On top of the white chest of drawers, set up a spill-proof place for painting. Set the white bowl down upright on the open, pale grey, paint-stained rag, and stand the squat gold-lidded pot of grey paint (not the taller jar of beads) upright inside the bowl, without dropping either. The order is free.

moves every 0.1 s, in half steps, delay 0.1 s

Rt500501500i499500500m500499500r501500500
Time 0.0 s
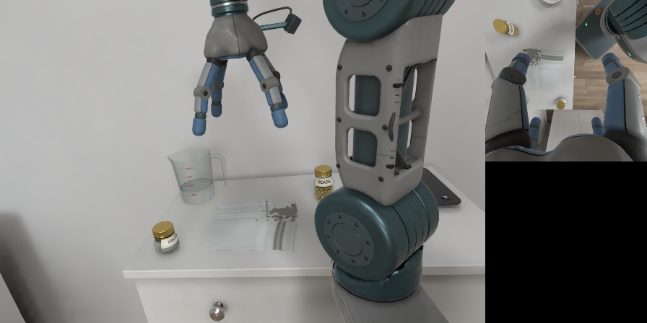C520 R493527387500600500420500440160t500407658i593500658m500593658r407500658e533490334

R508504500t500512500i488500500m500488500r512500500
R520510501t500509503i487500504m500487504r513500504
R540522503500502500500t500503499i497500499m500497499r503500499
R558534502500504500500t500502499i499500499m500499499r501500499
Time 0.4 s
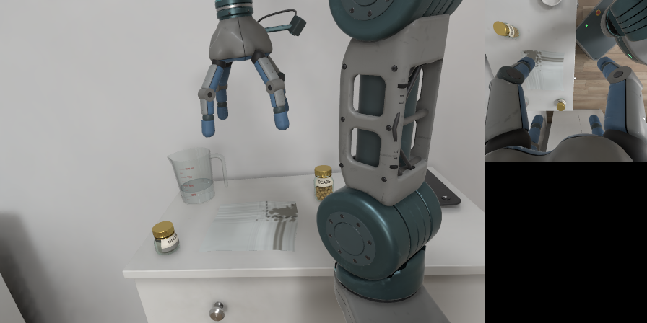C520 R496528388500600500420500440148t500416659i583500660m500583660r417500660e534490333

R574542503500506500500t500500498i501500498m500501498r499500498
R584548505500508500500t500503499i498500499m500498499r502500499
R590552505500510500500t500507501i490500502m500490502r510500502
R592552503500510500500t500520503i471500503m500471503r529500503
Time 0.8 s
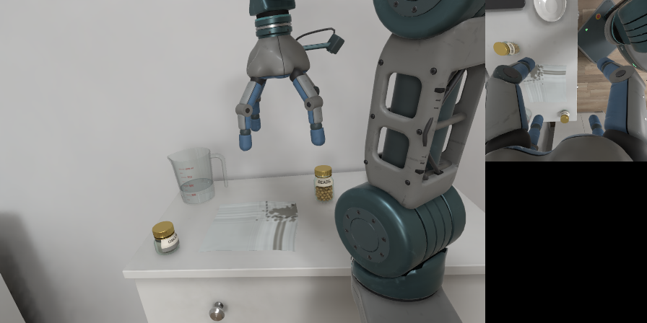C520 R512538388500600500417500444146t500417657i583500658m500583658r417500658e542491327

R592550503500510500500t500506501i493500501m500492501r508500501
R590550505502510498500t500494499i508500498m500508498r492500498
R590552507502512500500m500516497r484500497
R592554507500512500500
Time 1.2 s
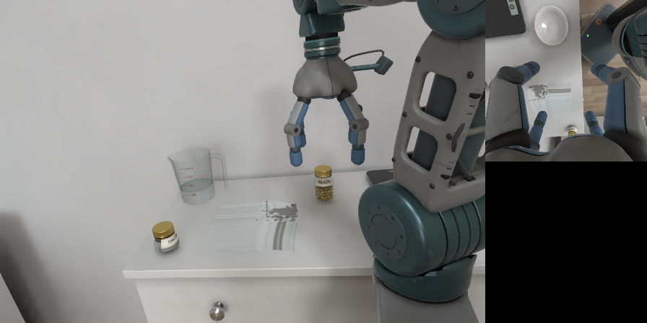C520 R534550389500600500413500451137t500421658i578500659m500577659r423500659e550492319

R592552505500510500500
R588554505500510500500
R586556503502510500500
R584560503502508498500
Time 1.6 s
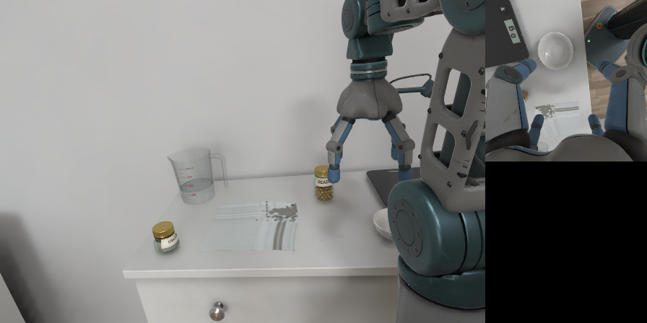C520 R551561390499600499410499457143t500419658i581500658m500581658r419500658e552491318

R576564503502508498500
R564570504500506498500
R550566504500504498500
R534558501
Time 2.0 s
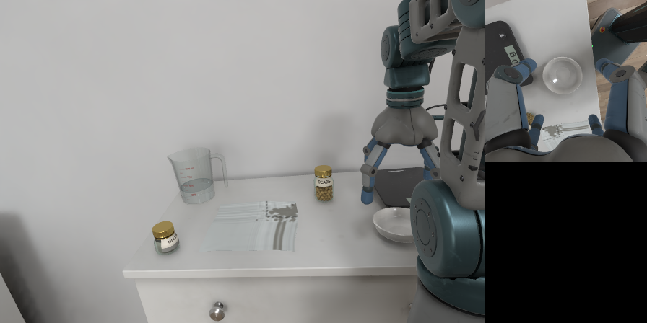C520 R567577390499600499407499462143t500419658i581500658m500581658r419500658e556490323

R518546499
R506532500
R500518502
hold
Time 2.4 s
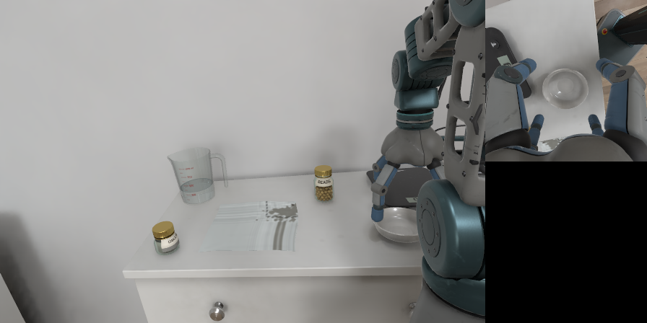C520 R570584390499600499407499462143t500419658i581500658m500581658r419500658e557490325

hold
R500502500
R494514502
R490528504
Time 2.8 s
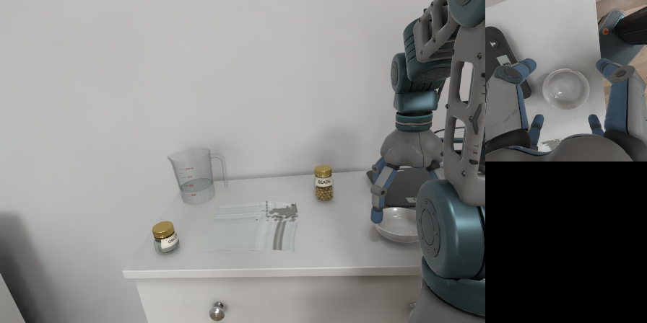C520 R569585390500600500407500462143t500419658i581500658m500581658r419500658e557490326

R488540506
R492546504
R496540502
R498528502
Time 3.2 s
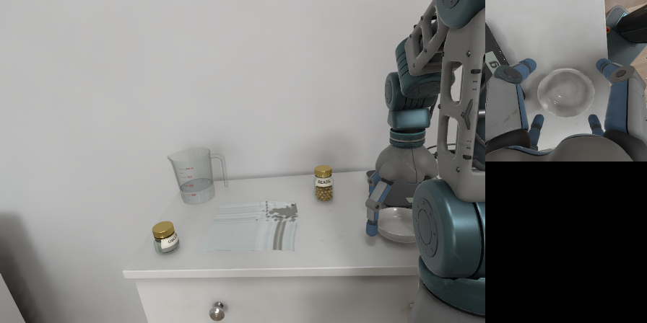C520 R568593391500600499407500462143t500419658i581500658m500581658r419500658e557490331

R500514500
hold
hold
hold
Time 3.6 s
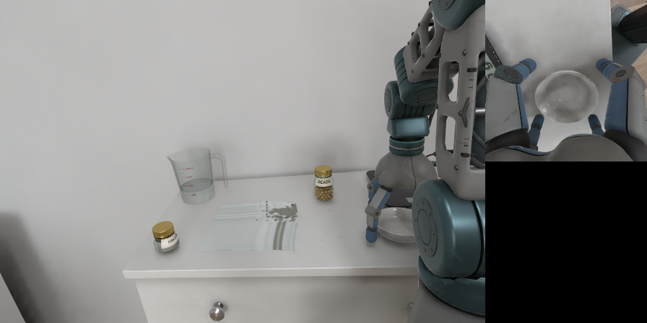C520 R568596391500600500407500462143t500419658i581500658m500581658r419500658e558490333

Rt500511500i489500500m500489500r511500500
hold
Rt500510500i489500500m500489500r511500500
Rt500510500i490500500m500489500r511500500
Rt500511500i489500500m500489500r511500500
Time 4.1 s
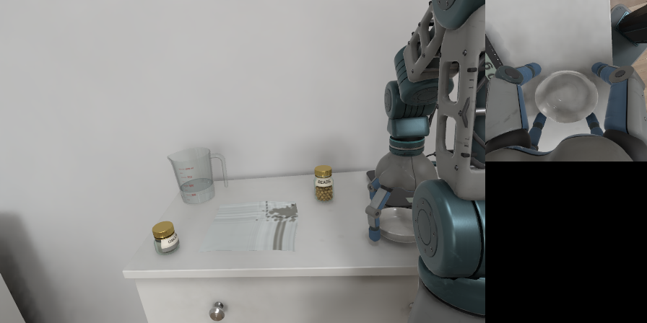C520 R568596391500600500407500462123t500429658i572500658m500571658r429500658e558490333

Rt500510500i489500500m500489500r511500500
Rt500511500i489500500m500489500r511500500
Rt500510500i489500500m500494500r506500500
Rt500502499i496500499
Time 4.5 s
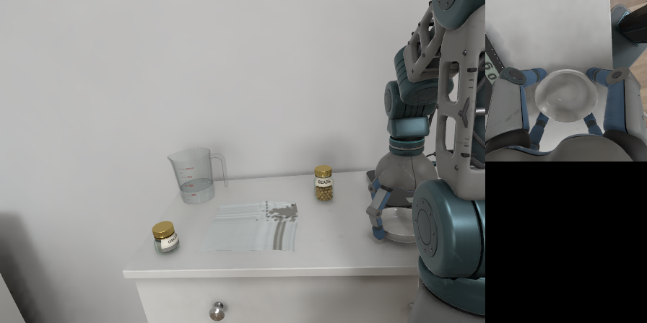C520 R568596391500600500407500462099t500442658i560500658m500560658r440500658e558490333

Rt500507498i487500498m500486498r514500498
Rt500513497i478500496m500476496r524500496
Rt500515498i476500496m500475496r525500496
R498490500
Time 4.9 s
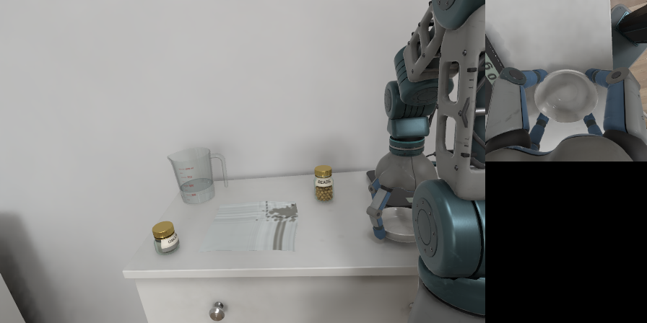C520 R568596391500600500407500462095t500444657i558500657m500558657r442500657e558490333

R498474500
R486456504
R462442513e493500476
R435446522e486500490
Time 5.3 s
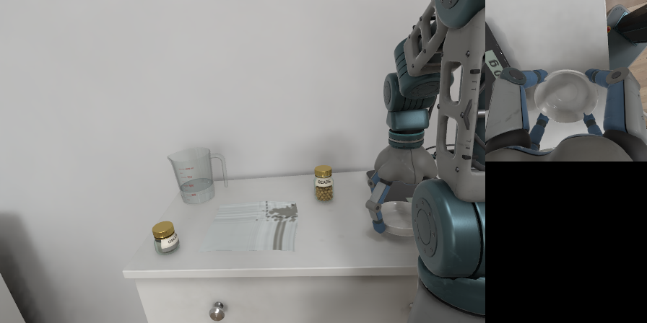C520 R567591392500600500407500462094t500444657i558500657m500558657r442500657e557490330

R411462527
R395480534
R389492536
R389498536
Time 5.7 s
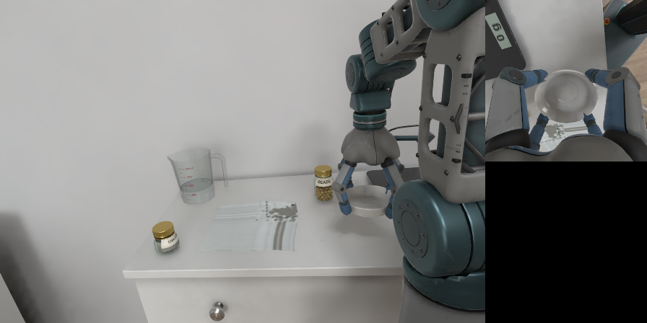C520 R549583398500600500407500462094t500444657i558500657m500558657r442500657e552490331

R391500536
R391498536
R393498536
R391498536
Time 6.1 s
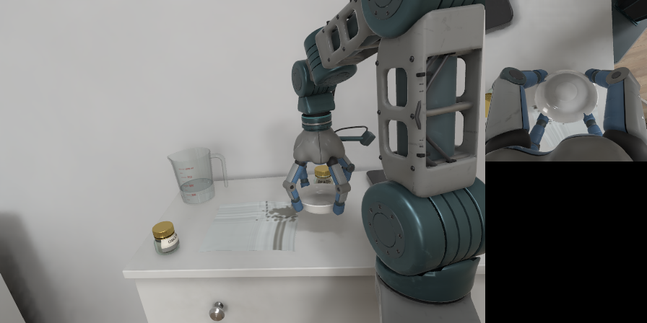C520 R526582406500600499407500462094t500444657i557500657m500557657r442500657e543490341

R391500536
R393506534
R399514532
R415524527
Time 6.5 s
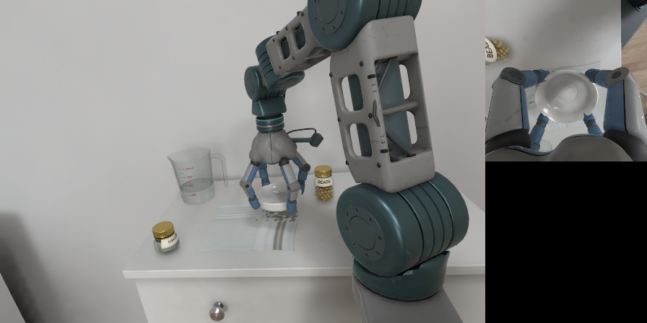C520 R503583413500600499407500462094t500444657i557500657m500557657r442500657e530492352

R437538520
R462540511
R484534505
R498520500
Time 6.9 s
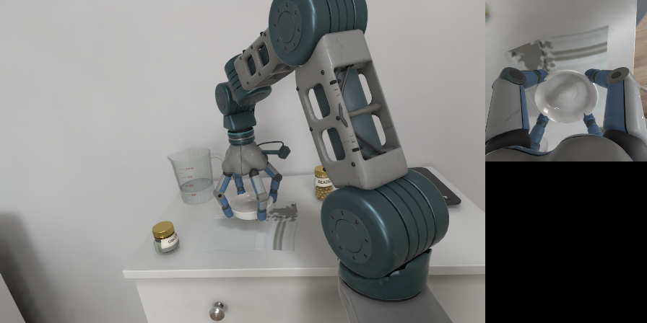C520 R489590418500600499407500462094t500444657i557500657m500557657r442500657e520496360

R502510500
hold
hold
hold
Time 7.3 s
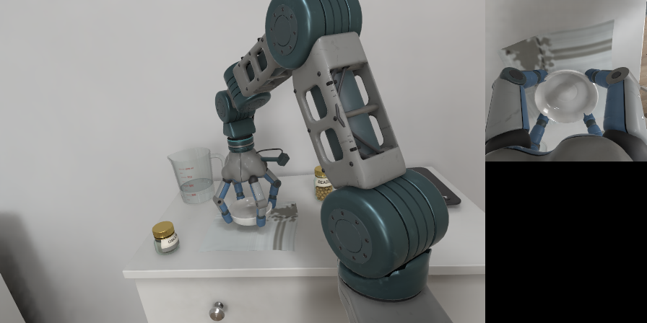C520 R488593418500600500407500462094t500444657i557500657m500557657r442500657e519496361

R500500500
R500506500
R500510500
R500512500
R500512500
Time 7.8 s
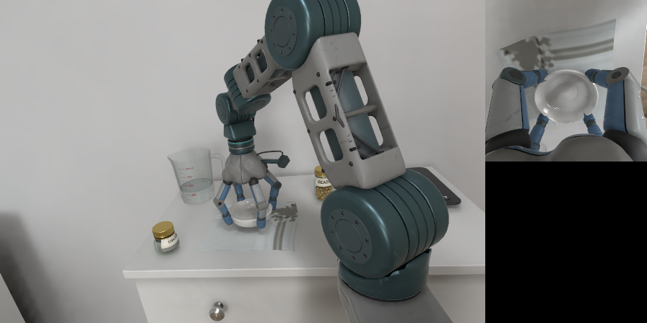C520 R488594418500600500407500462094t500444657i557500657m500557657r442500657e519497362

R500512498
R500510498
R500510500
R500498500
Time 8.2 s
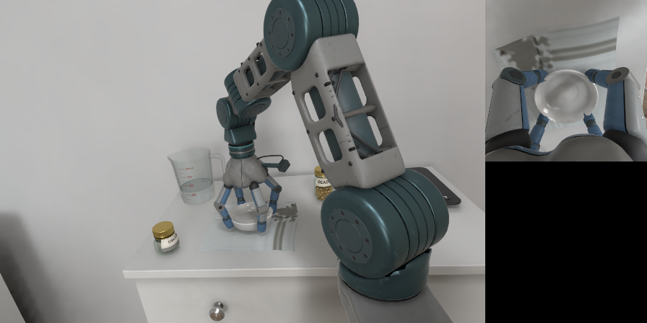C520 R488597418500600500407500462094t500444657i557500657m500557657r443500657e519497363

R500498500
hold
hold
hold
hold
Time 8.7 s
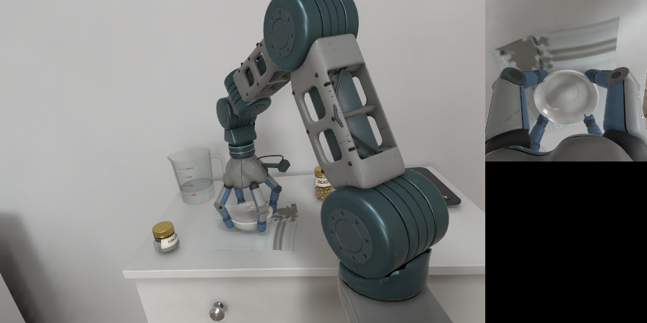C520 R488597418500600500407500462095t500444657i558500657m500557657r442500657e519497362

Rt500510499i482500498m500482498r518500498
R500500500t500504500i493500500m500493500r507500500
Rt500499500i501500500m500501500r499500500
R500500500t500497500i503500500m500503500r497500500
R500500500t500495500i504500500m500504500r496500500
Rt500484500i515500500m500515500r485500500
Rt500486500i515500500
Rt500492500i509500500m500509500r491500500
Ri502500500r498500500
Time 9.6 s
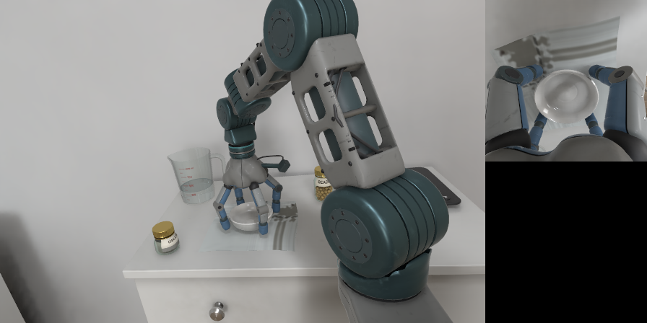C520 R488597418500600500407500462124t500428657i572500657m500571658r429500658e519497363

hold
R500498500
R500486500
R498470500
R494446496
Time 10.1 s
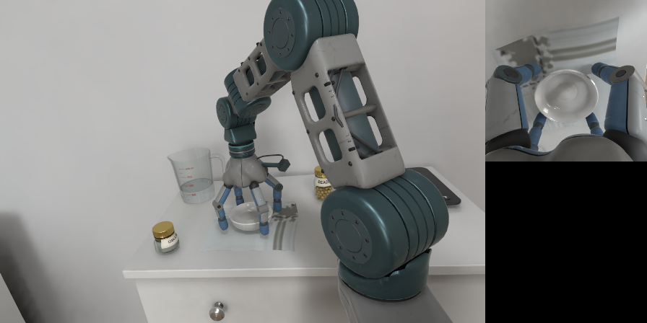C520 R488596418500600500407500462124t500428657i572500657m500572658r428500658e519497362

R484428495
R462426487
R435436480
R413454473
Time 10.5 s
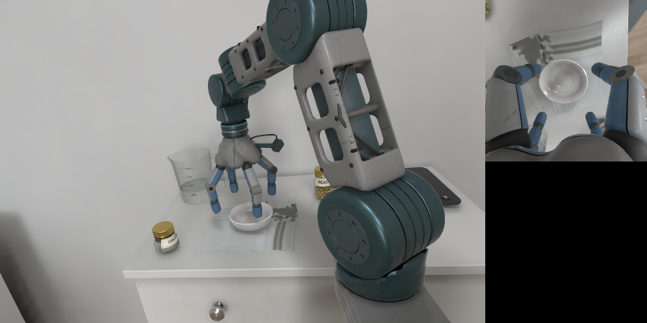C520 R485582417500600500407500462124t500428657i572500658m500572658r428500658e519495357

R403474469
R399490468
R397498468
R401500467
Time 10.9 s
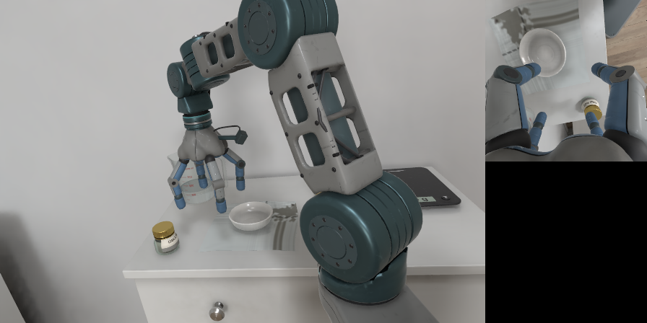C520 R465575411500600500407500462124t500428657i572500658m500572658r428500658e509495356

R407502471
R421506475
R435510480
R457512485
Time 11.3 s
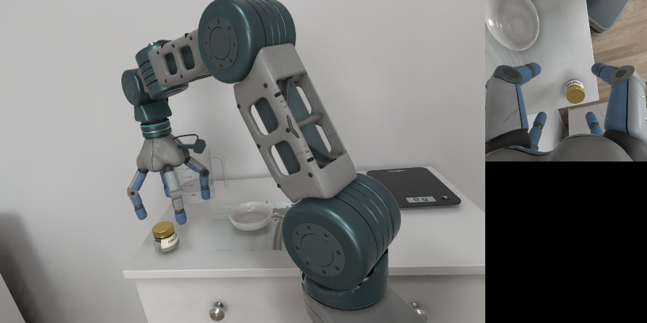C520 R445576405500600500407500462124t500428657i572500658m500572658r428500658e497498356

R476512491
R490508496
hold
hold
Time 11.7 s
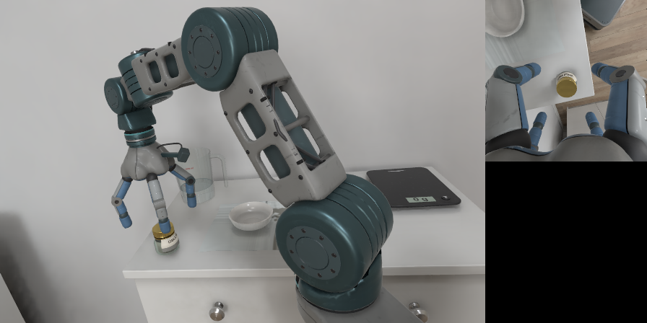C520 R439578403500600500407500462124t500428657i572500658m500572658r428500658e492499356

hold
R500514500t500511500i489500500m500490500r510500500
R498530498t500513500i488500500m500488500r511500500
R496546496t500512500i488500500m500489500r511500500
R498552496t500505500i495500500m500490500r510500500
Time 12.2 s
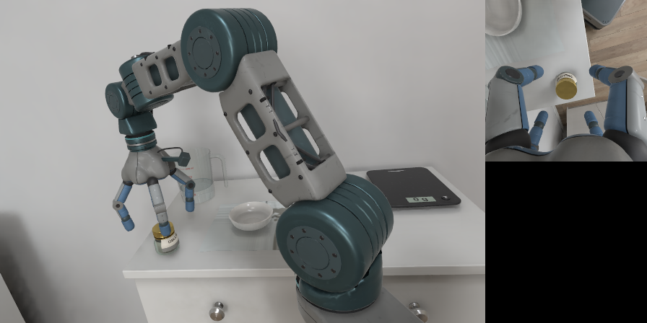C520 R438581403500600500407500462109t500437657i565500658m500565658r435500658e492500357

R500544498t500504500i495500500m500495500r505500500
R500528500t500501500i499500500m500500499r500500499
R500514500t500506499i492500499m500494499r506500499
Rt500501500i497500500m500498500r502500500
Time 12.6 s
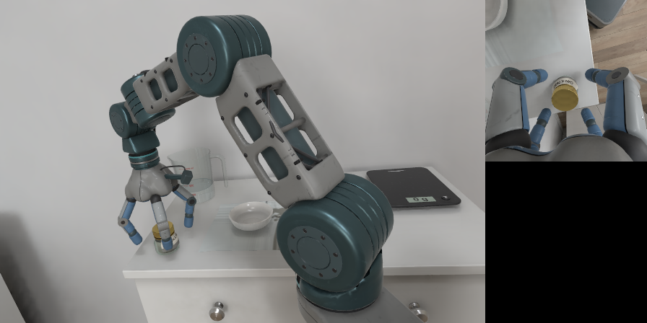C520 R438590402500600500407500462095t500443657i558500658m500557658r442500658e490501358

Rt500505500i492500500m500491500r509500500
Rt500499500i501500500m500501500r499500500
Rt500505500i495500500m500495500r505500500
Rt500512500i488500500m500488500r512500500
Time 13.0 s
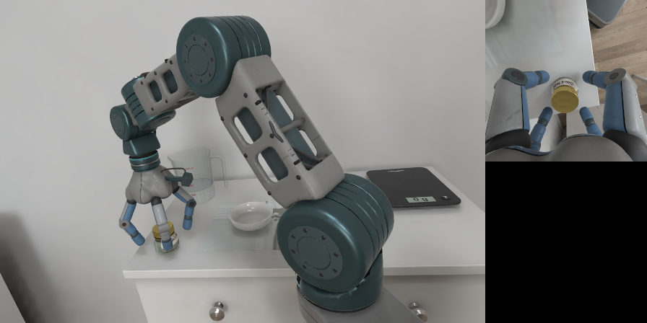C520 R438591402500600500407500462086t500447657i553500657m500552657r448500657e490501358

Ri488500500m500488500r512500500
Rt500511500i488500500m500488500r512500500
Rt500511500i488500500m500488500r512500500
Rt500511500i488500500m500488500r512500500
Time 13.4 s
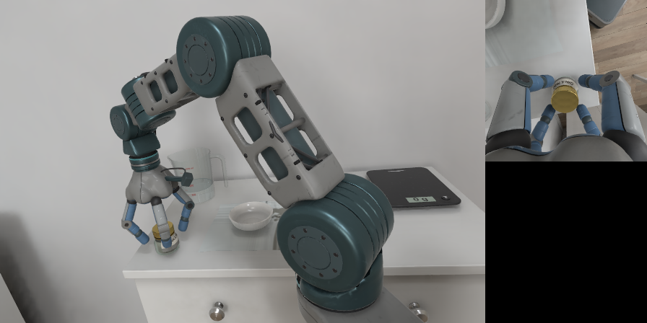C520 R438591402500600500407500462063t500459657i542500658m500541657r458500657e490501358

Rt500511500i488500500m500488500r512500500
Rt500501500i497500499m500497499r503500499
Rt500504498i492500496m500492496r509500496
Rt500509495i484500492m500484492r517500492
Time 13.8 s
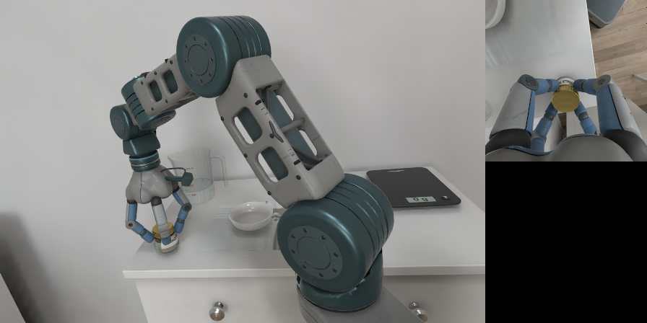C520 R438591402500600500407500462043t500469658i531500658m500531658r468500658e490501358

R500496500t500513494i481500491m500480491r521500490
R500484500t500511495m500482492r520500491
R502470500
R514452504
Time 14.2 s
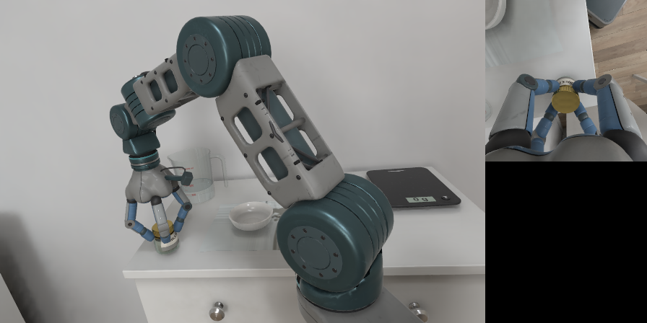C520 R438589402500600500407500462040t500470656i529500656m500529656r470500656e490501358

R532438509
R561442520
R583458527
R595476533
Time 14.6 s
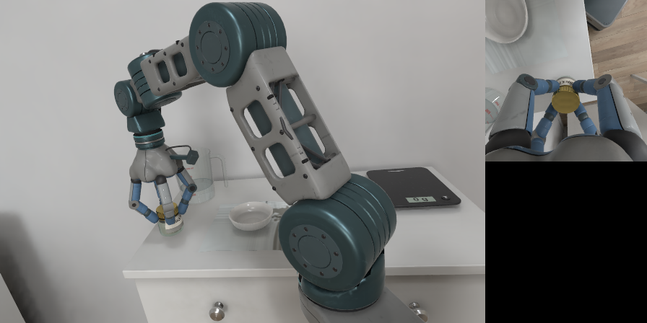C520 R447578405500600500407500462040t500470656i529500656m500529656r470500656e500497356

R597488533
R597496533
R597500533
R595504531
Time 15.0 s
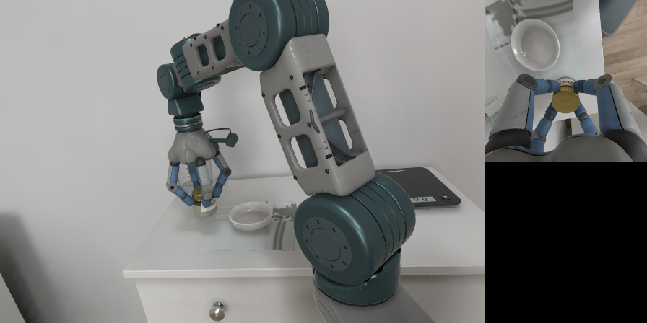C520 R465576411499600500407499462040t500470656i529500656m500529656r470500656e509495356

R587506529
R571510524
R555512518
R534516511
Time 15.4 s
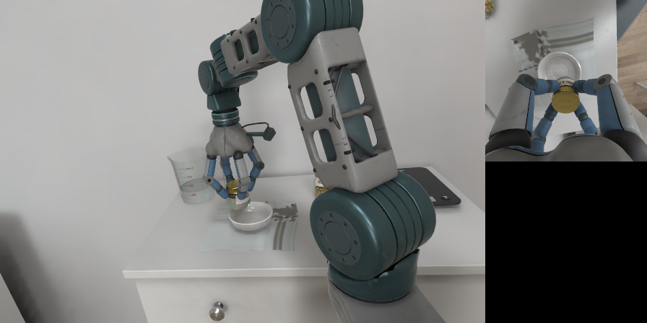C520 R484577417499600500407499462040t500470656i529500656m500529656r470500656e519494356

R518516505
hold
hold
hold
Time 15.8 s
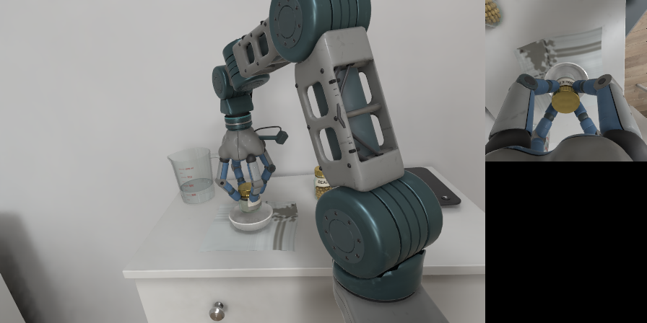C520 R489580418500600500407500462040t500470656i529500656m500529656r470500656e521494357

hold
R500500500
R500504500
R500508500
R500510500
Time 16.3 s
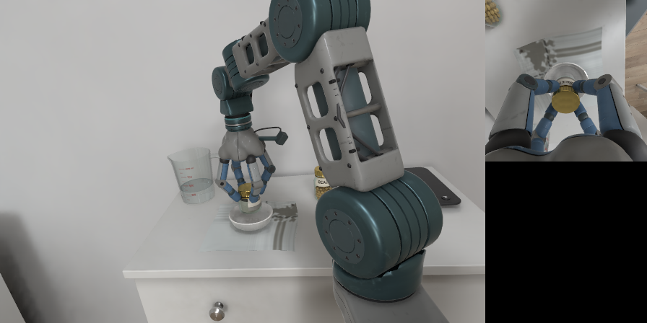C520 R489581418500600500407500462040t500470656i529500656m500529656r470500656e520494357

R500510500
R500510498
R500512498
R500512500
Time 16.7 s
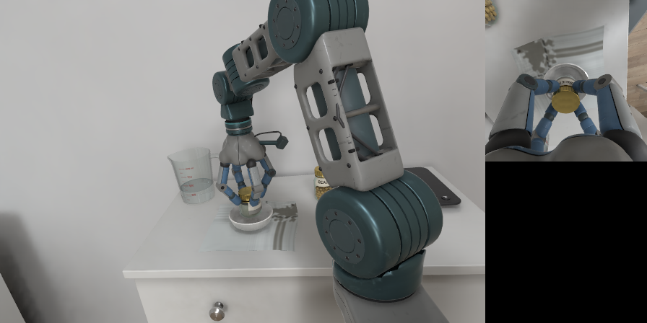C520 R488584418500600500407500462040t500470656i529500656m500529656r470500656e520495358

R500510500
R500510500
R500510500
R500510500
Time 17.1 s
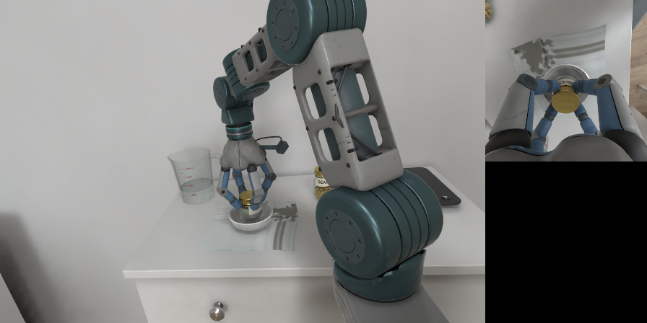C520 R488586418500600500407500462040t500470656i529500656m500529656r470500656e520495358

R500510500
R500510500i484499493m499482492r519499492
R500510500
R500510500
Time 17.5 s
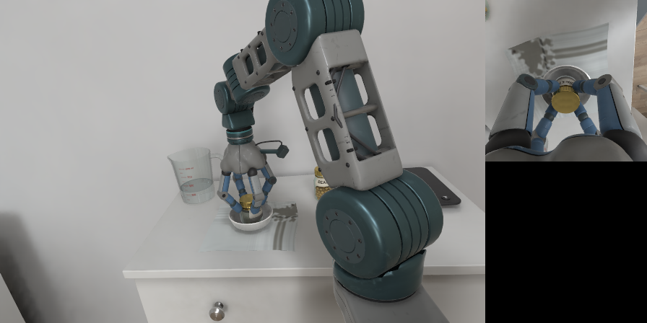C520 R488589418500600500407500462040t500470656i529500656m500529656r470500656e519495359

R500510500
R500510498
R502510498
R500498500
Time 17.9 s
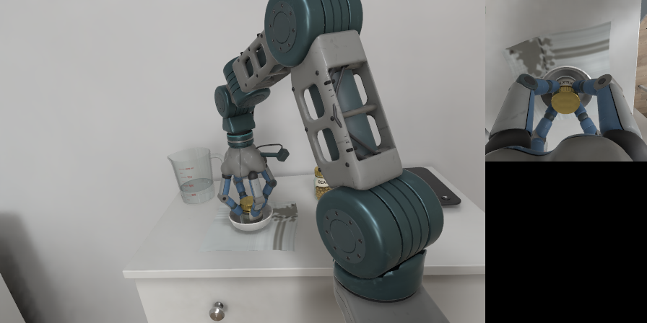C520 R488590418500600500407500462039t500471655i528500656m500529656r470500656e519495360

hold
hold
hold
hold
